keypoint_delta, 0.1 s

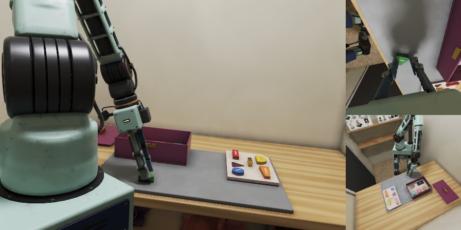R -51 350 793, 32 95 -3, 8 0 100, 37. Camera 397, 2 24 97, 100 -7 0

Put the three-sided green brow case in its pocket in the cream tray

R502496501501500511499500491
